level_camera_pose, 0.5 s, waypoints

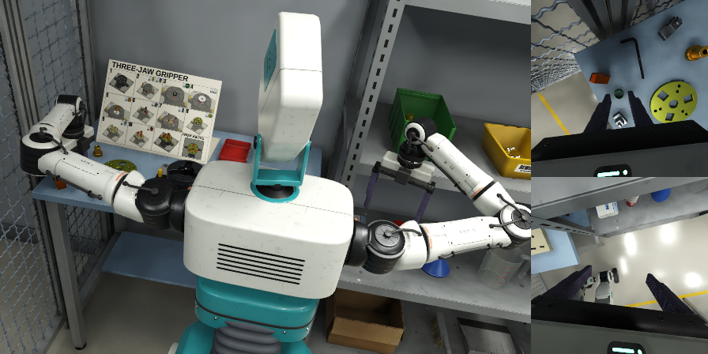R 448 787 997, 0 100 0, 88 0 -47, 128. L -480 934 1197, 0 100 0, 38 0 92, 40. Base. Camera 969, 7 58 81, 99 -12 0
R612697499500600500588500453128 L380733549500600500538500592040 B500500500

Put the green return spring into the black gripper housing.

L380737549500600500558500582040
